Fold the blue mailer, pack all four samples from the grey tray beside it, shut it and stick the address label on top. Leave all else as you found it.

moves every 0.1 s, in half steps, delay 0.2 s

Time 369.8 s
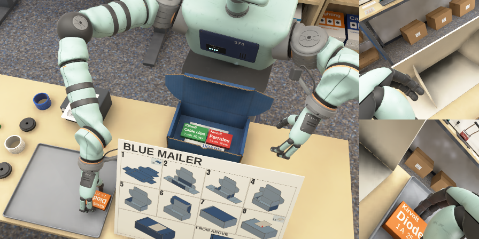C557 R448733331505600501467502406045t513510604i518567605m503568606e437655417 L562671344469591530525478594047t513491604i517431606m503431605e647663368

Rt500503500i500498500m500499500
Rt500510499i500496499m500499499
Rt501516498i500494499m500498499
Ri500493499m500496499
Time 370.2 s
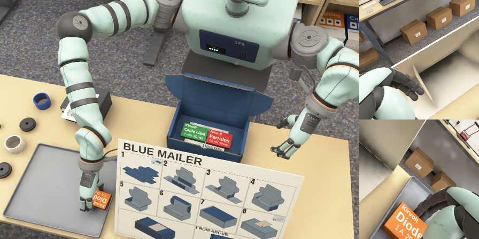C557 R448733331505600501467502406042t513509605i518564606m503565606e437655417 L562671344469591529525478594047t513491604i517431606m503431605e647663368

Rt501515498i499490499m500494499
Rm500493498
hold
hold
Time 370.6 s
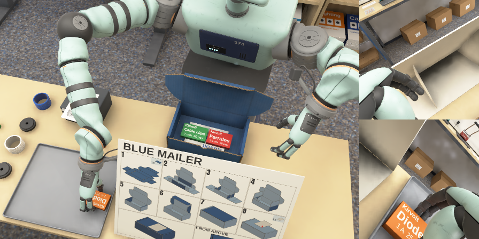C557 R448733331505600501467502406040t513512604i518565605m503565606e437655417 L562671344469591530525478594047t513491604i517431606m503431605e647663368

R502486504
R500474506
R498468505
R496466506
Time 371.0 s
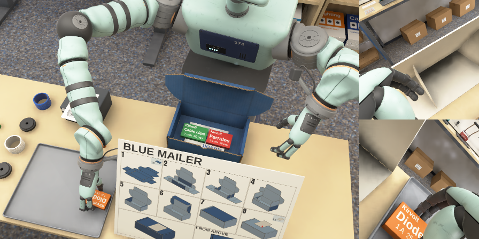C557 R448731331505600501467502406040t513512604i517564606m503564605e437655417 L562671344469591530525478594047t513491604i517431606m503431605e647663368

R491464519501492497500
R488460533500482494500e477488538
R482460546497478493500
R484464554498476494500
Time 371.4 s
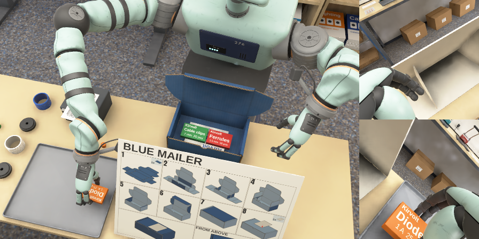C557 R447724334506600501471503404040t513512604i517564606m503564605e435652421 L562671344469590530525477594047t513491604i517431606m503431605e647663368

R492476549500474496500
R502480536500472496500
R509484533501470497500
R515484535502468499500
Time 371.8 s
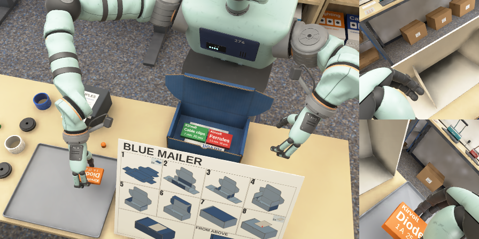C557 R444718344509600501489502401040t513512604i517564606m503564605e428650433 L562671344469591529525478594047t513491604i517431606m503431605e647662369

R515484535501468497500t500515498i500491498m500495499
R515486535501468497500
R516488532501468497500
R516490532501468497500
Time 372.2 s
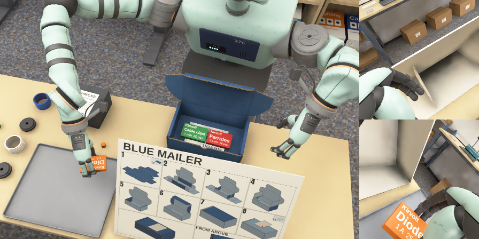C557 R446715351510599503513502401040t513512604i517564605m503564605e424652440 L562671344469591530525478594047t513491604i517431606m503431605e647662369

R516488532502468499500
R516486532502468499500
R515488535501468497500
R515488535501468497500
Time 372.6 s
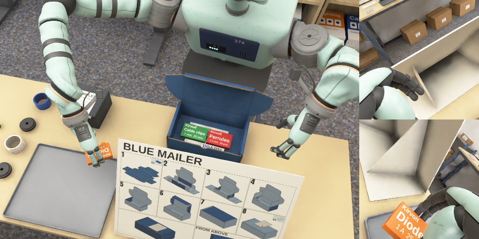C557 R449713356510599506534502406040t512512604i517564605m503564605e422654445 L562671344469591530525478594047t513491604i517431606m503431605e647663369

R518490534501468497500
R519490531502468499500
R520492528502468499500
R522492528502468499500
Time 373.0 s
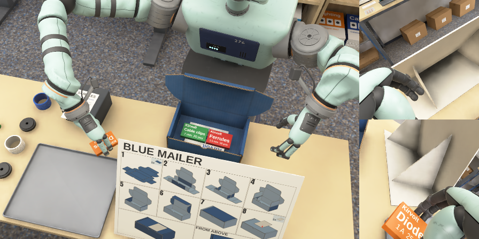C557 R452711364509599509558502419040t512512604i517564605m503564605e420656448 L562671344469591529525478594047t513491604i517431606m503431605e647662369

R529494527502468499500e504498490
R534494525502468499500
R541492520500468500500
R546490518500468500500
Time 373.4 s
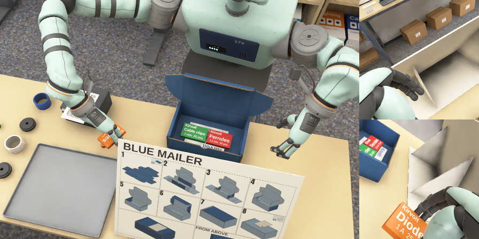C557 R457710370506599511576502436040t512512604i517564605m503564605e420656448 L562671344470591530525477594047t513491604i517431606m503431605e647663368

R551492518502470499500
R554494516502470499500
R556496516500468500500
R558494515500468500500
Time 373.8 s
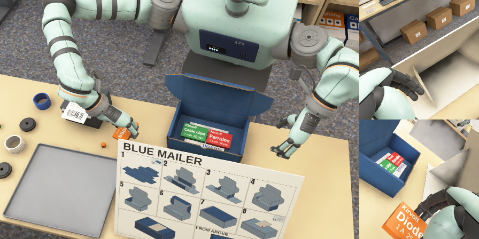C557 R467709373503599513590503456040t512512604i517564605m503564605e421656444 L562671344469591529525478594047t513491604i517431606m503431605e647663368

R558494515500468500500
R558496515499468498500e518498460
R557496513499470498500
R557494513500472500500
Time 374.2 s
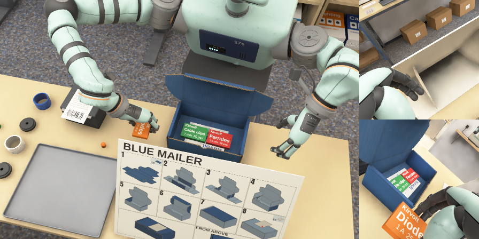C557 R479708375500599513598503479040t512512604i517564605m503564605e424656437 L562671344470591530525478594047t513491604i517431606m503431605e647663368

R558496515500480500500
R561498516499488498500
R567500515497492499500
R571502514497494499500e526494463
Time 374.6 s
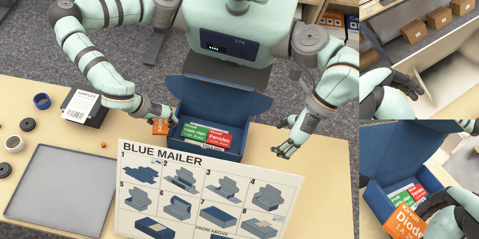C557 R492708377498599513600503497040t512512604i517564605m503564605e428656429 L562671344469591530525478594047t513491604i517431606m503431605e647663369

R571504509497494499500
R570506506497494499500
R565506505497494499500
R557508507497496499500
